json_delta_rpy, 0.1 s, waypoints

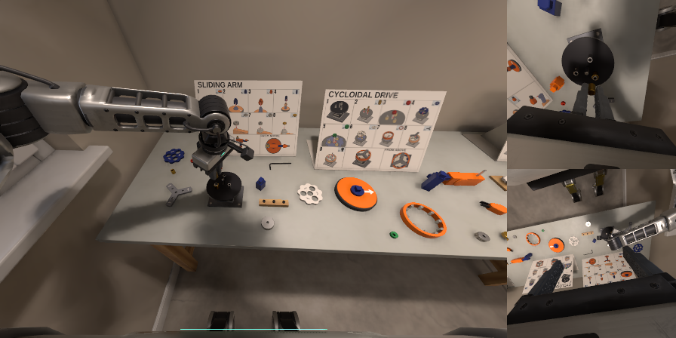R 341 -17 613, 0 0 -100, 0 100 0, 110. L 444 115 141, 10 17 -98, -87 50 0, 14. Base. Head 0 49. Camera 118 0 530, 66 0 -75, 0 -100 0

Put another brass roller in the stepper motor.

{"right": {"position": {"x": 0.4, "y": -0.2, "z": 0.1}}, "left": {"position": {"x": -7.7, "y": -36.4, "z": -10.1}, "rotation": {"roll": 0.6, "pitch": -0.5, "yaw": -13.2}, "grip": 0.00}, "head": {"pan": 0.5, "tilt": 0.0}}
